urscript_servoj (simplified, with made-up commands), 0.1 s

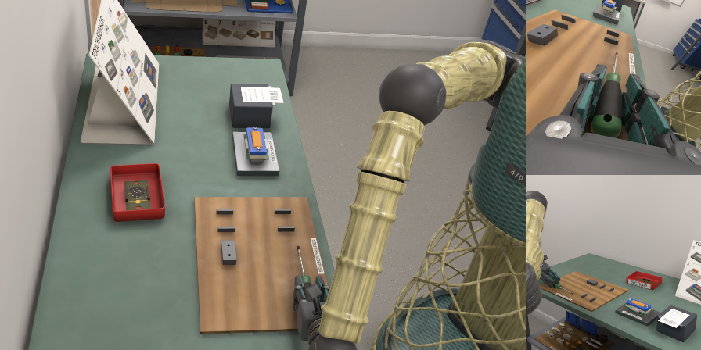R joints 112 -13 19 74 -42 -107 -15, 715 -98 38, -51 -79 -35, -84 55 0, 31. Torso joints 626. Base. Camera 1420 479 1066, -53 -57 -63, -78 62 10
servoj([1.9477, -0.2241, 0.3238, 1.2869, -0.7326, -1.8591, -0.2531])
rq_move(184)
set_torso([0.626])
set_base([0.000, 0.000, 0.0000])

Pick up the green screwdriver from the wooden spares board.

servoj([1.9605, -0.2240, 0.3261, 1.2959, -0.7293, -1.8607, -0.2545])
rq_move(209)
set_base([0.000, 0.000, 0.0005])
